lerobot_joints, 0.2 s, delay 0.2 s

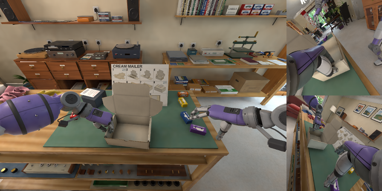R joints 79 89 -72 123 103 -29 -27, 420 -247 1004, 17 19 -97, 65 72 25, 96, tips 15 -12 123, 21 106 124, 4 106 125, -12 107 122. L joints 89 56 -86 90 120 -55 -74, 466 172 904, 1 -11 -99, 0 99 -11, 0, tips 16 -40 123, 16 -57 124, 6 -45 63, -10 -43 55. Torso joints 472. Base. Head 0 38. Camera 152 0 1373, 79 0 -62, 0 -100 0
{"right_j1.pos": 78.5, "right_j2.pos": 89.0, "right_j3.pos": -71.9, "right_j4.pos": 122.9, "right_j5.pos": 103.2, "right_j6.pos": -29.3, "right_j7.pos": -27.1, "right_grip.pos": 100, "right_thumb_x.pos": 15.1, "right_thumb_y.pos": -12.0, "right_thumb_z.pos": 123.0, "right_index_x.pos": 20.6, "right_index_y.pos": 106.0, "right_index_z.pos": 124.1, "right_middle_x.pos": 4.4, "right_middle_y.pos": 105.8, "right_middle_z.pos": 125.0, "right_ring_x.pos": -12.5, "right_ring_y.pos": 107.1, "right_ring_z.pos": 121.9, "left_j1.pos": 88.6, "left_j2.pos": 55.5, "left_j3.pos": -86.1, "left_j4.pos": 89.5, "left_j5.pos": 119.8, "left_j6.pos": -55.3, "left_j7.pos": -73.8, "left_grip.pos": 0, "left_thumb_x.pos": 15.6, "left_thumb_y.pos": -39.6, "left_thumb_z.pos": 123.3, "left_index_x.pos": 16.4, "left_index_y.pos": -57.1, "left_index_z.pos": 123.8, "left_middle_x.pos": 6.2, "left_middle_y.pos": -44.9, "left_middle_z.pos": 63.0, "left_ring_x.pos": -10.0, "left_ring_y.pos": -42.7, "left_ring_z.pos": 55.4, "t1.pos": 471.5, "forward.pos": 0.0, "left.pos": 0.0, "turn_left.pos": 0.0, "pan.pos": 0.1, "tilt.pos": 38.0}

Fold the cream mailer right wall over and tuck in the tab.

{"right_j1.pos": 78.6, "right_j2.pos": 88.9, "right_j3.pos": -71.9, "right_j4.pos": 122.8, "right_j5.pos": 103.0, "right_j6.pos": -29.5, "right_j7.pos": -26.9, "right_grip.pos": 100, "right_thumb_x.pos": 15.2, "right_thumb_y.pos": -12.7, "right_thumb_z.pos": 123.2, "right_index_x.pos": 20.7, "right_index_y.pos": 106.2, "right_index_z.pos": 124.2, "right_middle_x.pos": 4.4, "right_middle_y.pos": 106.0, "right_middle_z.pos": 124.9, "right_ring_x.pos": -12.5, "right_ring_y.pos": 107.0, "right_ring_z.pos": 122.0, "left_j1.pos": 86.6, "left_j2.pos": 60.7, "left_j3.pos": -85.9, "left_j4.pos": 95.7, "left_j5.pos": 119.0, "left_j6.pos": -53.8, "left_j7.pos": -73.5, "left_grip.pos": 0, "left_thumb_x.pos": 22.1, "left_thumb_y.pos": -71.9, "left_thumb_z.pos": 106.2, "left_index_x.pos": 25.2, "left_index_y.pos": -16.9, "left_index_z.pos": 96.2, "left_middle_x.pos": 6.1, "left_middle_y.pos": -45.0, "left_middle_z.pos": 62.9, "left_ring_x.pos": -9.9, "left_ring_y.pos": -41.9, "left_ring_z.pos": 55.9, "t1.pos": 471.3, "forward.pos": 27.1, "left.pos": -10.7, "turn_left.pos": 0.1, "pan.pos": -0.1, "tilt.pos": 38.0}
